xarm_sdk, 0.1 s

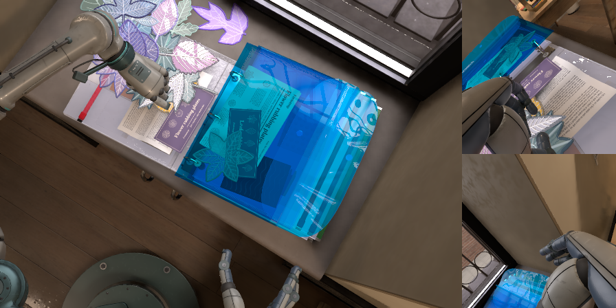R 503 40 1085, 57 73 -38, 77 -63 -7, 93, tips 15 -10 122, 21 103 119, 4 105 123, -13 105 119, -28 101 98. L 463 476 814, 2 -3 -100, -49 87 -3, 13, tips 17 -25 104, 18 -70 105, 6 -36 87, -9 -32 78, -19 -33 70. Camera 474 90 1821, 9 18 -98, 89 -45 0
right.set_servo_cartesian([503.1, 40.4, 1085.3, -169.2, -67.4, 40.5])
right.set_gripper_position(850)
right.move_thumb(14.8, -9.7, 122.0)
right.move_index(21.3, 103.4, 119.1)
right.move_middle(3.9, 104.9, 122.9)
right.move_ring(-12.6, 105.4, 119.5)
right.move_little(-28.4, 101.5, 98.4)
left.set_servo_cartesian([463.1, 475.7, 813.9, -178.1, 0.0, -150.9])
left.set_gripper_position(116)
left.move_thumb(17.4, -25.5, 104.0)
left.move_index(17.6, -70.1, 105.2)
left.move_middle(6.2, -36.2, 87.1)
left.move_ring(-8.7, -31.7, 78.0)
left.move_little(-18.6, -32.6, 70.3)

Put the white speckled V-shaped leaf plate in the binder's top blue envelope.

left.set_servo_cartesian([462.8, 475.4, 812.3, -178.1, 0.0, -150.9])
left.set_gripper_position(114)
left.move_thumb(17.3, -25.5, 104.1)
left.move_index(17.5, -70.3, 105.2)
left.move_middle(6.1, -36.3, 87.2)
left.move_ring(-8.7, -31.6, 77.6)
left.move_little(-18.2, -32.8, 70.8)
